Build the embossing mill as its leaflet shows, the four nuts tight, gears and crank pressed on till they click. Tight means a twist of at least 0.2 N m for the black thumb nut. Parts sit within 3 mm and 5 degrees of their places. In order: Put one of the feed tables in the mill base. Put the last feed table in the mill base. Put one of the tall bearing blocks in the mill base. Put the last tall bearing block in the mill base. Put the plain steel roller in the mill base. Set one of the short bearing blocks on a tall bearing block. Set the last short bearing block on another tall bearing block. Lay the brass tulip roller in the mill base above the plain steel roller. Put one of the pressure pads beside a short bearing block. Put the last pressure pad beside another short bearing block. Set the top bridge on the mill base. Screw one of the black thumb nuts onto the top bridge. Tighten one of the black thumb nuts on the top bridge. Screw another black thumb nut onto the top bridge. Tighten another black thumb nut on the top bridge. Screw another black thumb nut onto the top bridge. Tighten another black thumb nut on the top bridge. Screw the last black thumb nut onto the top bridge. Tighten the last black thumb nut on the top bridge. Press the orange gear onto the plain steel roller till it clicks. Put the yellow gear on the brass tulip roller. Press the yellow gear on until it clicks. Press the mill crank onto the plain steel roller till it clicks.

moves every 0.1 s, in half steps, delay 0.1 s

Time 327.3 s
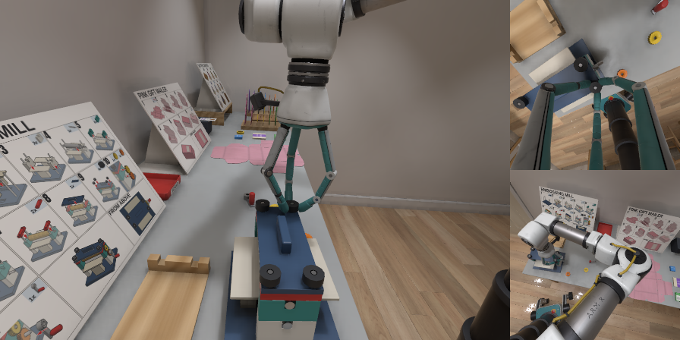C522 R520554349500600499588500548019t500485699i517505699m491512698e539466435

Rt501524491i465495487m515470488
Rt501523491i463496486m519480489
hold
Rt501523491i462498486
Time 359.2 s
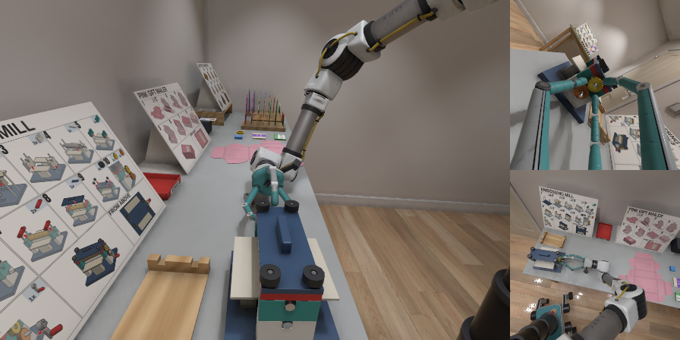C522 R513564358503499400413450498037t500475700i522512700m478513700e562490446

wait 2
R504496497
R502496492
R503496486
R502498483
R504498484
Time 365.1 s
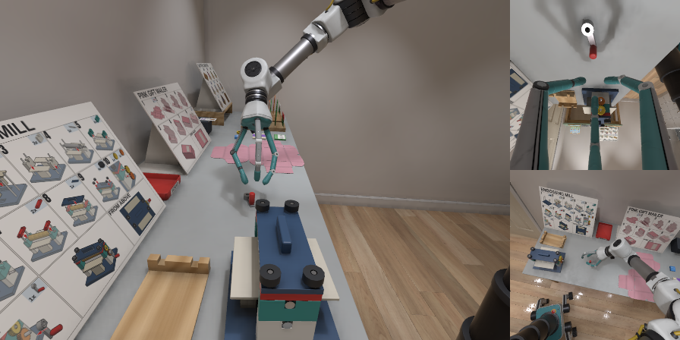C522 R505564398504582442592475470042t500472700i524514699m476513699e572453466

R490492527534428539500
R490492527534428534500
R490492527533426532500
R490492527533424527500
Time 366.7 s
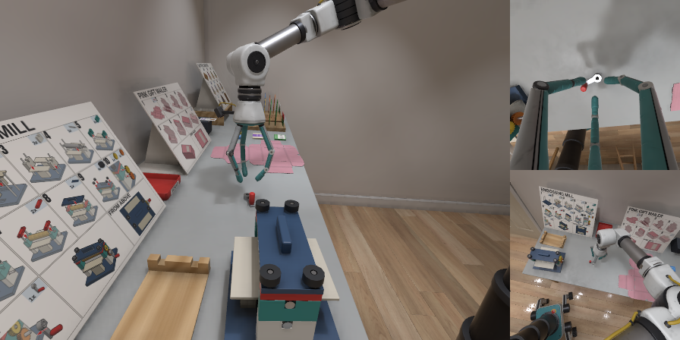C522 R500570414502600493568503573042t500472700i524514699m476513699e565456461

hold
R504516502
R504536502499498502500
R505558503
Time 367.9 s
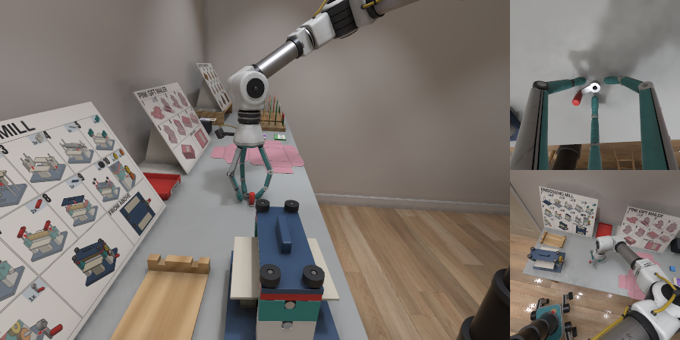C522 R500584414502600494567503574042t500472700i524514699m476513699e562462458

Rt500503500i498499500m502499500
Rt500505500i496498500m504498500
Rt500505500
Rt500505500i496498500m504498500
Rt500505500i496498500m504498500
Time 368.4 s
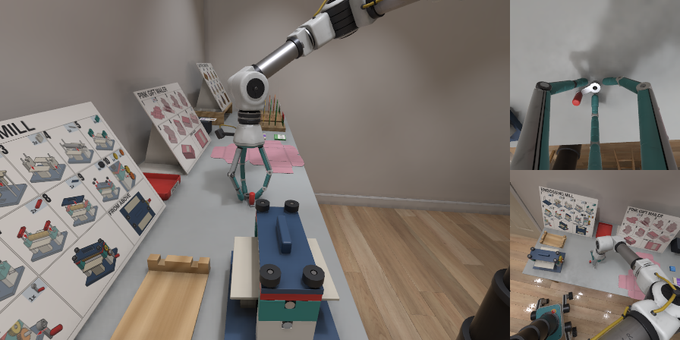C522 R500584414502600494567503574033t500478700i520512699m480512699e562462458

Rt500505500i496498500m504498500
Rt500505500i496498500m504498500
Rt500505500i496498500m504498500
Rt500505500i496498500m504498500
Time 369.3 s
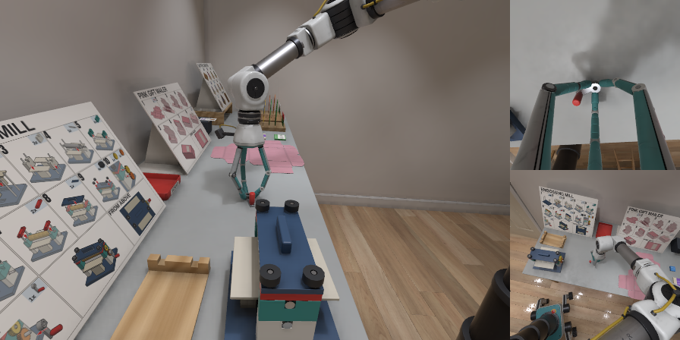C522 R500584414502600494567503574017t500486699i514508699m487508699e562462458

Rm524486489
hold
Rm524485489
hold
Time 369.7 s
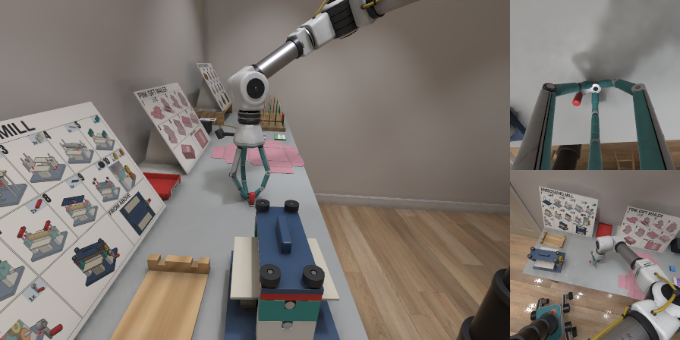C522 R500584414502600494567503574015t500488698i512507699m487508699e562462458

hold
R503470499498502499500
R504446497497506501500
R503430495492518498500
R507432490487532495500
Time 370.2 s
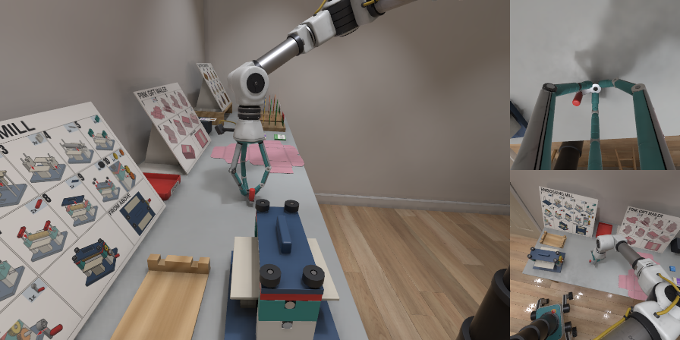C522 R500580414502600493568504573015t500488698i512507699m487508699e563461459

R509450484480550491500
R511468481474564488500t500517494i477489491
R512484477472572485500
R514490478469576481500
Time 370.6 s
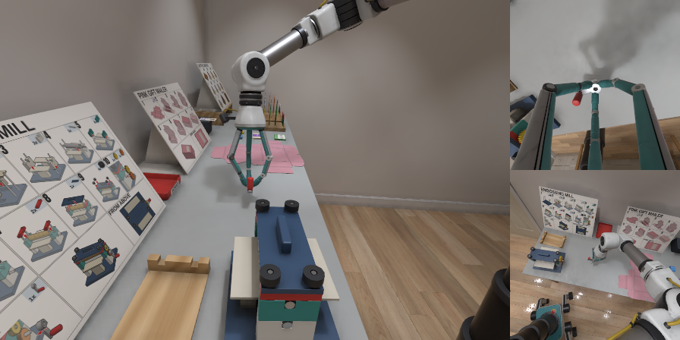C522 R501573411503598481585507552015t500488698i512508699m487508699e566457462

R512492477469576477500
R511494479469576474500
R512494477470574472500
R512496477470574468500
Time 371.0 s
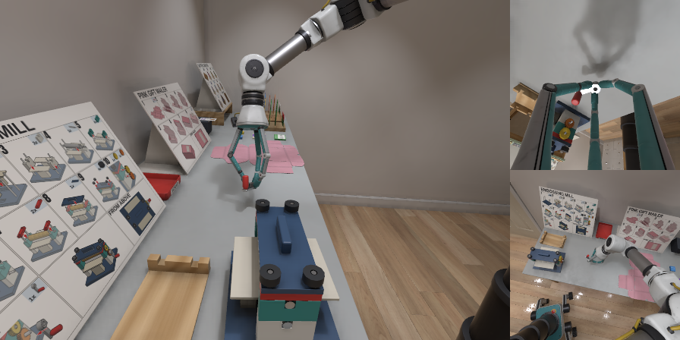C522 R503572406504593464599501512015t500488699i511508699m486507699e569456464

R512494477470572463500
R511494476469570460500i479488491m525487489
R513496475470568459500
R513496475469566456500
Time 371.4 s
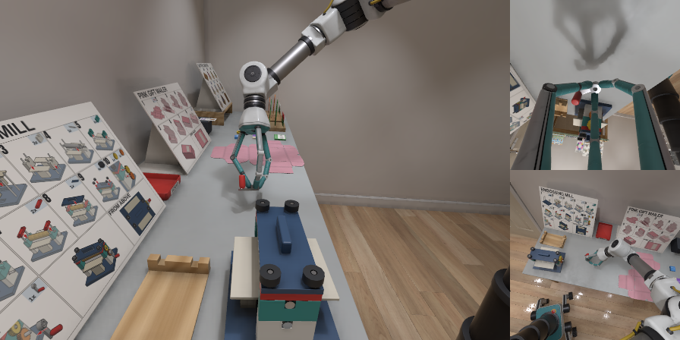C522 R504571402504585448595480475015t500488699i511508699m486507699e570456465

R513496475471564452500
R512496474470562450500
R512498474471560445500e490522493
R512498474470558443500
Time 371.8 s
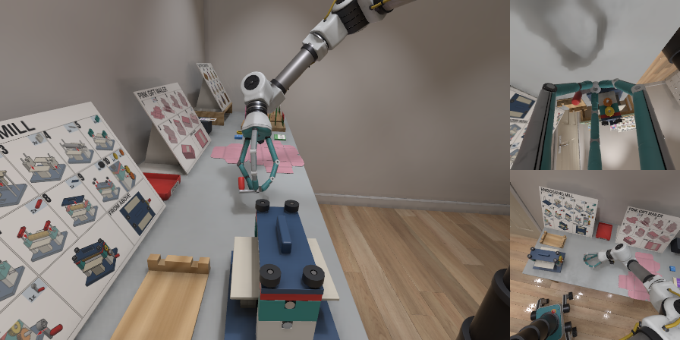C522 R506570397504574433572452450015t500488698i511508699m486507699e571458465

R512496474471554441500
R513496475471552441500t499516494m526488488
R513496475470548438500
R514498474469546435500
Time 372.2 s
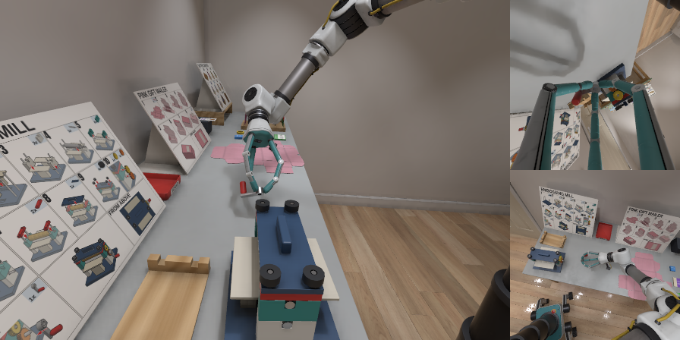C522 R507569392504561421536425444015t500488698i512508699m486508699e570461464

R514498474471544432500
R513500473472540430500
R513498473470536429500
R513500473471534427500
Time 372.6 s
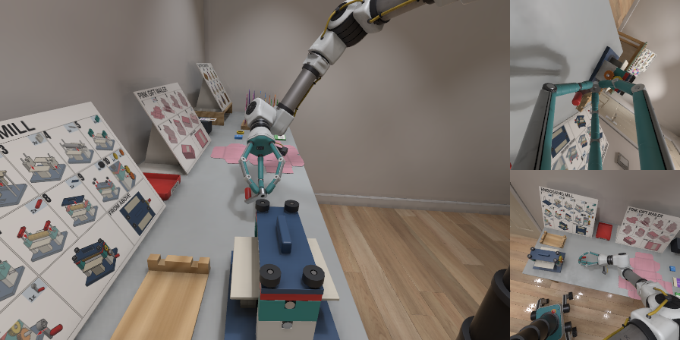C522 R509568388504546411492412454015t500488698i512508699m487508699e568467462

R513498473469530426500
R515498472470526425500
R514498471470522425500
R514498471471520423500
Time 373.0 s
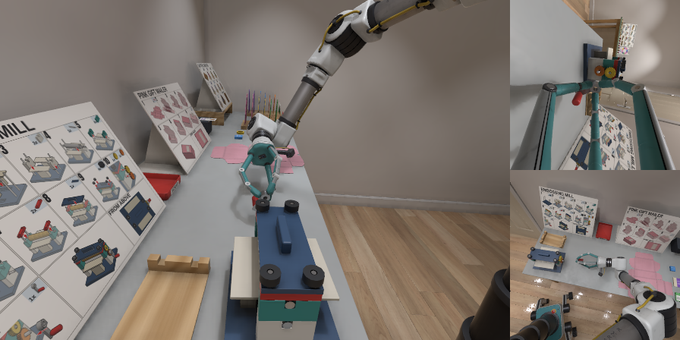C522 R511567383504529404451417473015t500488698i512508699m487508699e567474458

R514498471472516426500
R513500473474512431500
R510504469479508447500
R509508466485504465500
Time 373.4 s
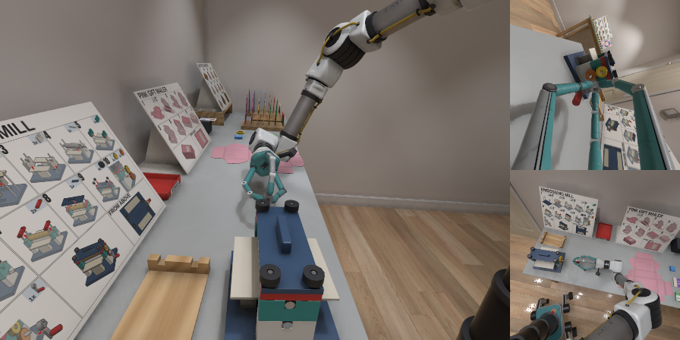C522 R512566378503512401420440490015t500488698i512507699m487508699e565482453

R507506470493502480500
hold
hold
Rt499515495i478490491m526486488
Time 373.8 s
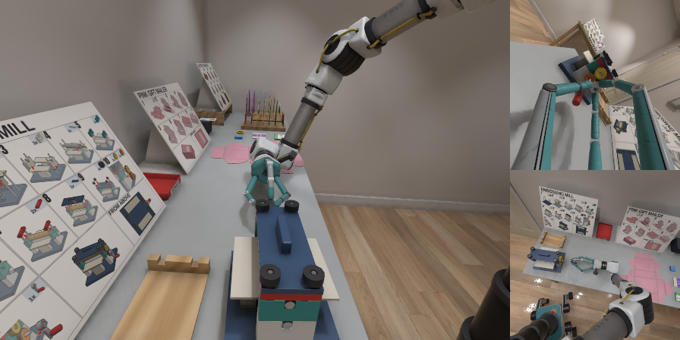C522 R513567374503507400414450494015t500488698i512507699m487508699e564487450

hold
hold
Re491502491
Re483494489
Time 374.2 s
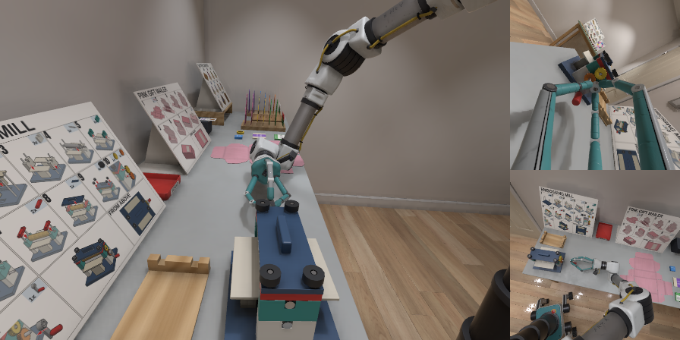C522 R513567374503507400414450494015t500488698i512508699m487508699e564487450

Re474488486
Re470486484
Re468484483
Re467484482
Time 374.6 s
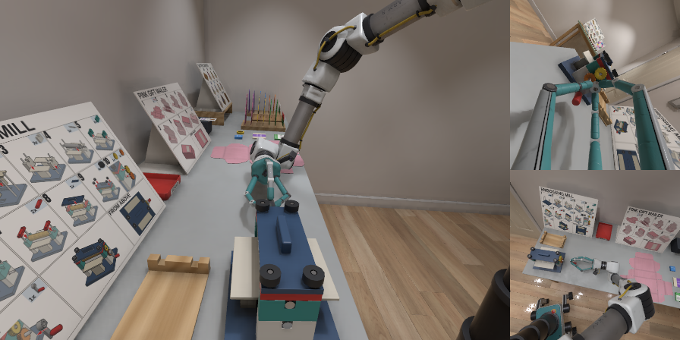C522 R513567374503507400414450494015t500488698i512508699m487508699e561485449

Re466484479
Re464486478
Re465486476
Re464488474
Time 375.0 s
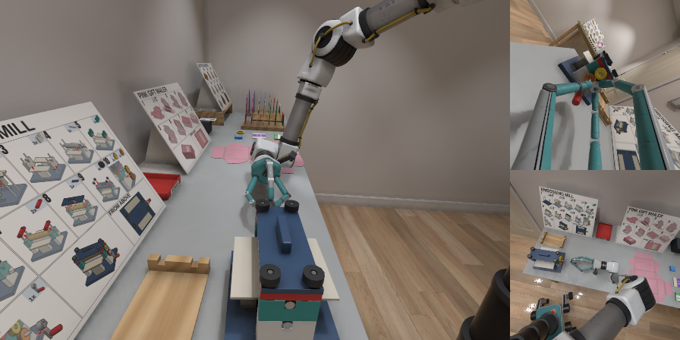C522 R513567374503507400414450494015t500488698i512508699m487508699e556481446

Rt499515495e463488471
Rt499515495e464490469
Rt499515495
Rt499515495i479490491
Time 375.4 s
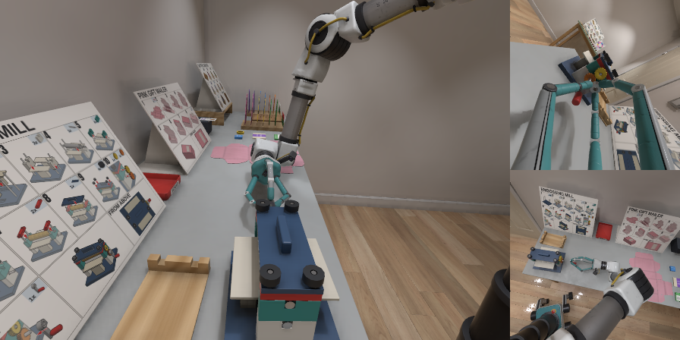C522 R513567374503507400414450494015t500488698i512508699m487508699e550478443

Rt499515495
Rt499515495
Rt499515495m527486487
Rt499514495
Rt499514495
R503500499t499515495
R504510500500500504500t499515495
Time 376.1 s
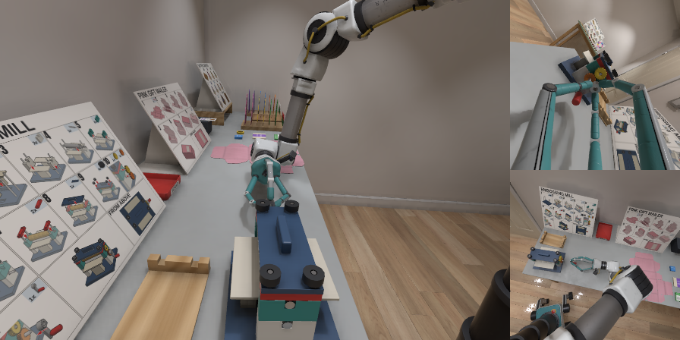C522 R513567374503507400414450494015t500488698i512508699m487508699e549478442

R508520502500500509500t499514495
R507526504499500511500t499514495
R509526505500500509500t499514495e510540485
Rt499514495e513532493
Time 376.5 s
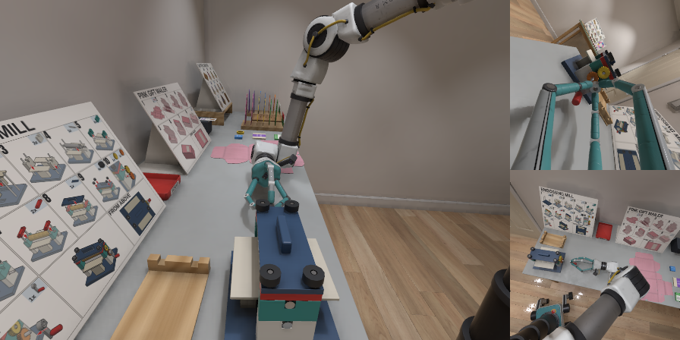C522 R513570375503507400415447493015t500488698i512508699m487508699e549480440

R506508501t499514495
R504502500501502503500t499514495
Rt499514495
Rt499514495
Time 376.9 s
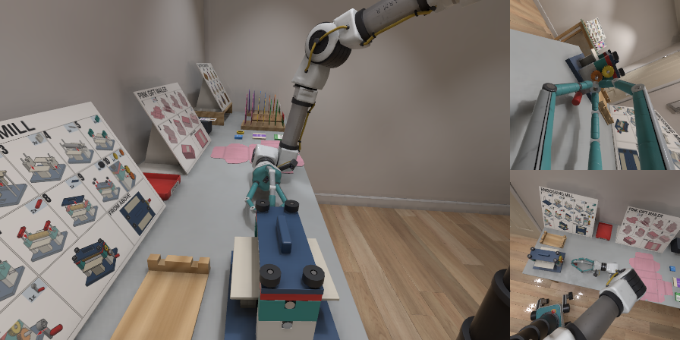C522 R514573375503507400417445494015t500488698i512508699m487508699e550483440

Rt499514495
R504496493t499514495i479491491
R504496472498500504500t499514495
R504496450499500506500t499514495e502512496
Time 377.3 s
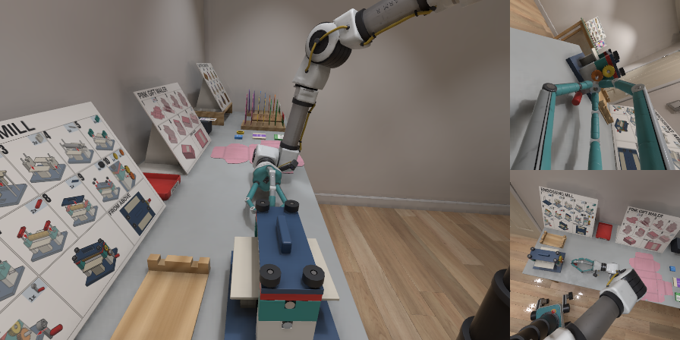C522 R514573375502507400417445494015t500488698i512508699m487508699e551483440

R505496437t499514495e505514498
R506498439t499514495e510514503
R505496453t499514495e510514503
R503496465t499514495e508514502
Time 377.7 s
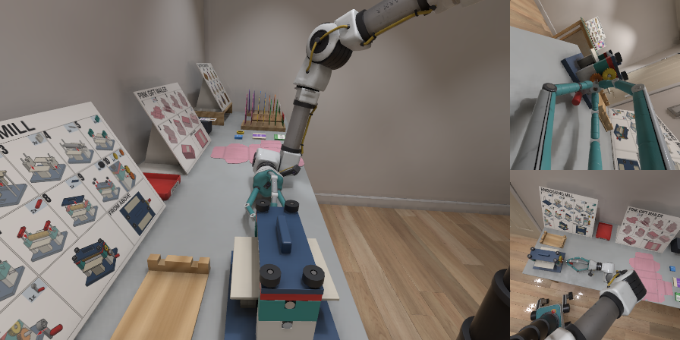C522 R514573366502506400418443494015t500488698i512508699m487508699e551484441

R503496474t499514495e507512499
R502496480t499514495e505512498
Rt499514495e504512497
Rt499514495
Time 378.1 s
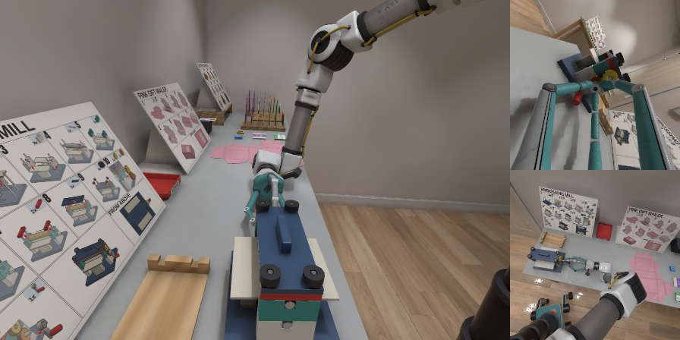C522 R514573362502507400418443494015t500488698i512508699m487508699e553485441

Rt499514495
Rt499514495
R504496497t499514496i479491492
Rt499514496
Rt499514495
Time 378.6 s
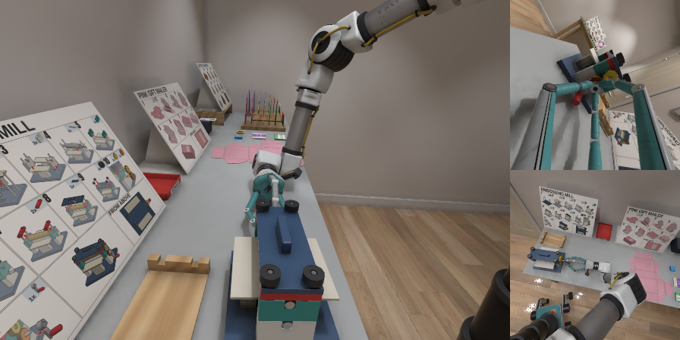C522 R514573362502507400418443494015t500488699i512508699m487508699e553485441

R502496496t499515495
R502496492t499515495
R503496486t499515495
R503496481t499515495
R502498483t499515495
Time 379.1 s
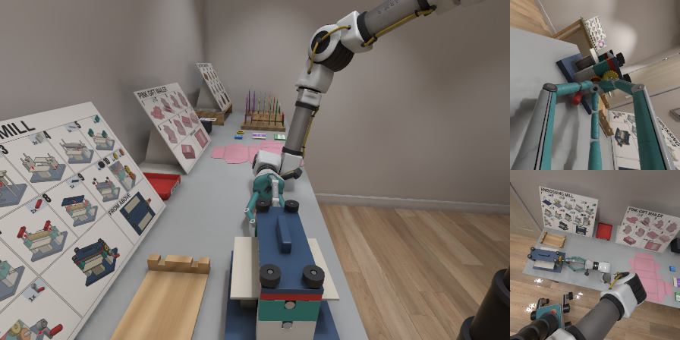C522 R514573361502507400418443494015t500488699i512508699m487508699e553485441

R503498486t499515495
R503498486t499515495
Rt499515495
Rt499514495
